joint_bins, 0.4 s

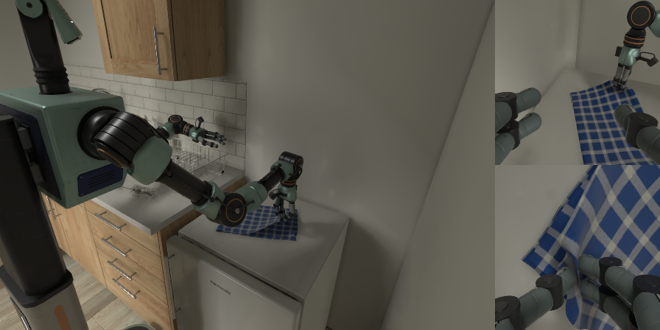R joints 34 22 69 20 -105 -77, 570 -408 75, -1 2 -100, 35 94 1, 0, tips 0 -9 146, 12 7 147, -12 7 148. L joints 37 -4 74 66 -82 26, 649 -17 277, 22 -94 -27, -97 -24 3, 61, tips 0 40 146, 12 -38 147, -12 -38 147. Torso joints 792. Camera -232 -759 683, 76 50 -41, 56 -83 2

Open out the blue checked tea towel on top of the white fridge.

126 120 156 125 109 178 0 128 128 128 128 128 128 128 128 128 128 128 128 128 128 128 123 128 128 128 128 128 128 128 128 128 128
